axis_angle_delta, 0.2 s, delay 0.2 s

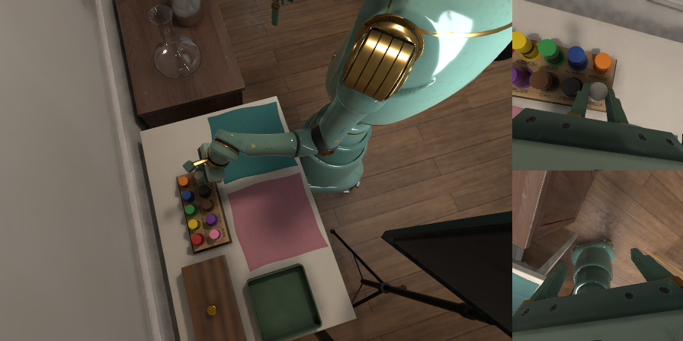R 392 -128 961, 0 0 -100, 0 -100 0, 110. L 344 517 891, 35 36 -87, 71 -71 0, 28. Base. Camera 81 637 1738, 13 -25 -96, -88 -48 0

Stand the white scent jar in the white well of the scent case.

left position: 0.0 0.0 -1.1; rotation: -0.04 -0.83 -0.56 0.2; gripper: 2.0
base: 0.0 0.0 0.0
